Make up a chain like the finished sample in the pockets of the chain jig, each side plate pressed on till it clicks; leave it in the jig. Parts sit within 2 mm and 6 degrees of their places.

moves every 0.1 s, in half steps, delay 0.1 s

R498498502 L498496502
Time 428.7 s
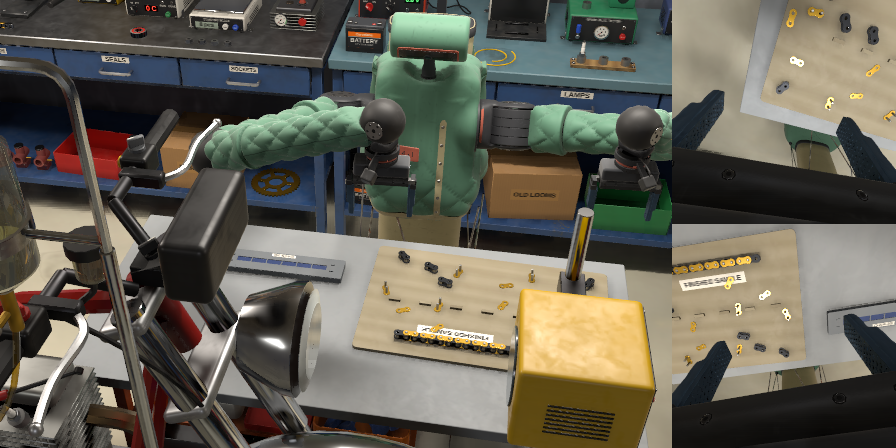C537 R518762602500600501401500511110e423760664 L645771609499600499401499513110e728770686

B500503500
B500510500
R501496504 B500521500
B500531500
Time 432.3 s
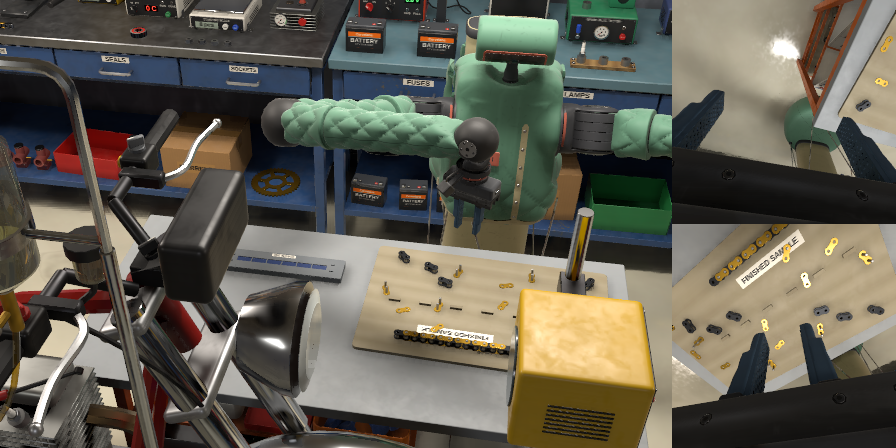C537 R564772601500600501417499555032e466746674 L700771602499600499401499513110e783770679

R477522516500534500500e484510511
R477524516500534500500e484512511
R477524516500532500500e483510509
R478522516500532500500
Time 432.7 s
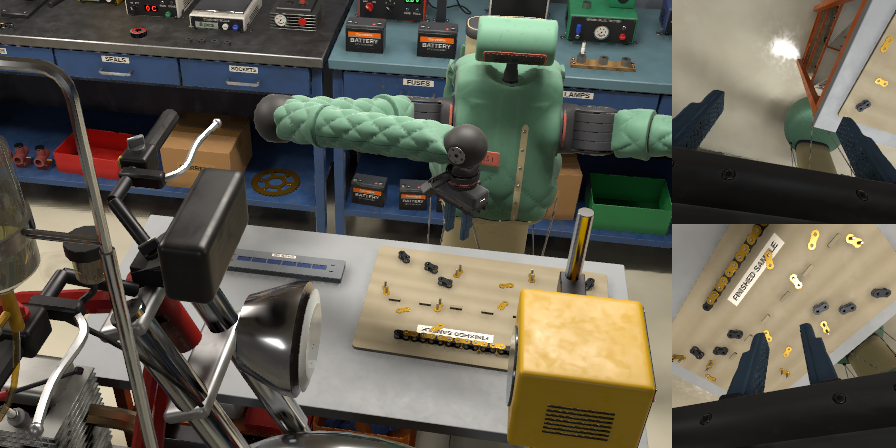C537 R559778604500600501435499576032e461746679 L700771602499600499401499513110e783771679

R480518516500528500500
R486514511500522500500
R489508508500514500500
hold
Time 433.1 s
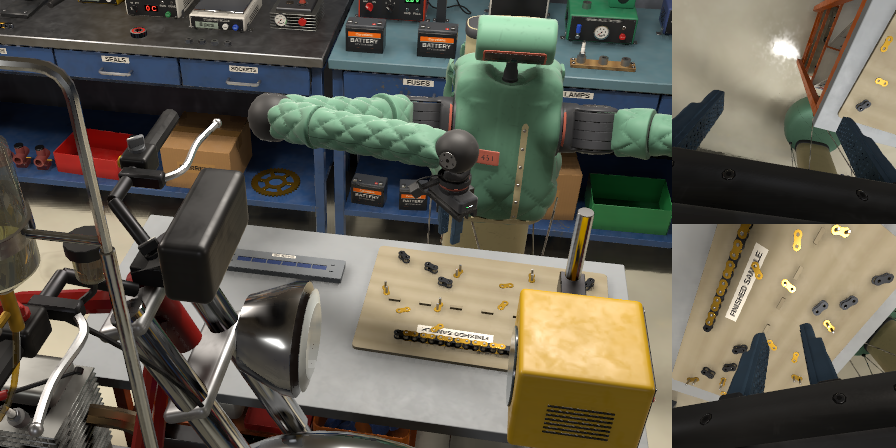C537 R556782606500600501450499587032e457747682 L700771602499600499401499513110e783770679

hold
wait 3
R497496505
hold
R497496505
